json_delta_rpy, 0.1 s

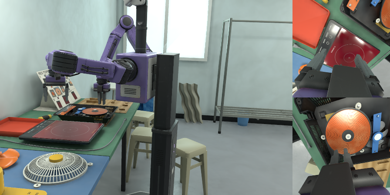R 318 -70 98, 0 1 -100, 99 14 0, 18. L 428 245 177, 0 0 -100, -86 -50 0, 94. Base. Camera -405 1426 510, 27 -94 -22, -96 -29 4

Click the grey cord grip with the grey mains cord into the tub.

{"right": {"position": {"x": 0.0, "y": -0.6, "z": -0.6}}}
